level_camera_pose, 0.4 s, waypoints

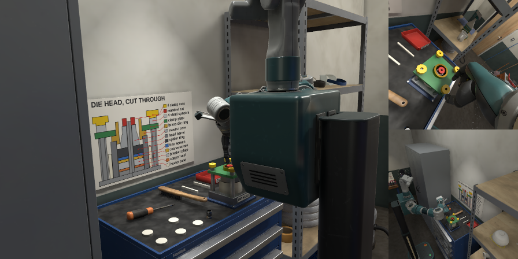R 130 303 1152, -1 100 0, 58 0 81, 25, tips 15 19 124, 15 75 125, 6 43 74, -10 40 66, -21 39 59. Base. Camera 496, -1 16 99, 100 4 0
R532576538499600500558500581025t500500500i500500500m500500500r500500500l500500500 B500500500

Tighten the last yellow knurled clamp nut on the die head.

R538558539500600500558500581033t500493500i500506500m499500499r500500499
